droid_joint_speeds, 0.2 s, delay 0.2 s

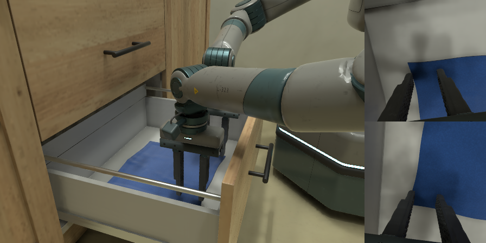R joints 63 -18 -103 68 67 -78 2, 441 252 137, 0 0 -100, 100 0 0, 38. L joints 16 63 -38 108 58 -81 123, 445 454 136, 0 0 -100, 100 0 0, 43. Torso joints 152. Camera 279 958 558, 32 -85 -42, -94 -35 0

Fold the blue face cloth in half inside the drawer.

[-0.02, -0.01, -0.01, -0.03, -0.01, 0.02, -0.02, 0.70, 0.00, -0.01, 0.00, -0.02, -0.01, 0.01, -0.01, 0.70, 0.000]
